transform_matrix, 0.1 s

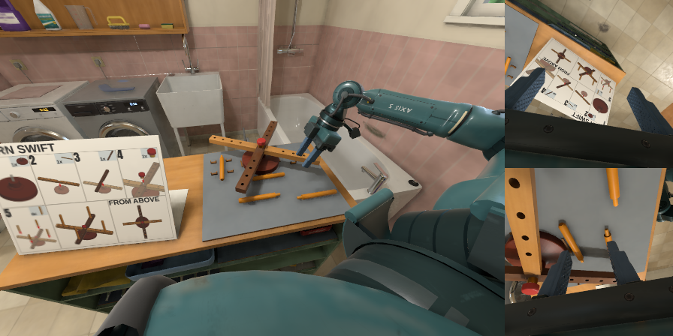R 385 -388 146, 13 34 -93, -93 37 0, 48. L 354 220 491, 0 0 -100, 0 100 0, 110. Base. Head -29 43. Camera 101 -41 495, 63 -36 -69, -49 -87 0
right matrix: -0.343 -0.930 0.128 0.385 -0.867 0.366 0.337 -0.388 -0.360 0.005 -0.933 0.146; gripper: 0.048
left matrix: -1.000 -0.002 0.000 0.354 -0.002 1.000 -0.001 0.220 0.000 -0.001 -1.000 0.491; gripper: 0.110
base: 0.000 0.000 0.000
head: -0.511 0.757

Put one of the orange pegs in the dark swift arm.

right matrix: -0.305 -0.941 0.144 0.336 -0.842 0.337 0.421 -0.400 -0.445 0.007 -0.896 0.120
left matrix: -1.000 -0.002 0.001 0.354 -0.002 1.000 0.000 0.220 -0.001 0.000 -1.000 0.491
